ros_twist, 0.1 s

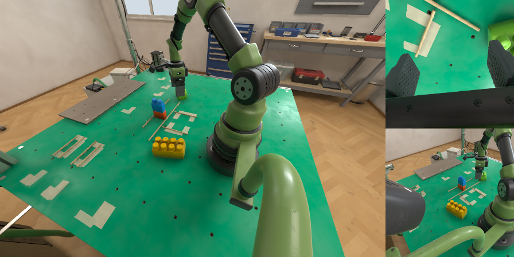R 300 -198 113, -1 4 -100, 63 -78 -3, 94. Camera 29 304 409, 26 -66 -71, -93 -36 0

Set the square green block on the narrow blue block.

twist: {linear: {x: 0.063, y: -0.193, z: -0.041}, angular: {x: -0.07, y: -0.04, z: 0.17}}
gripper: {position: 0.094}
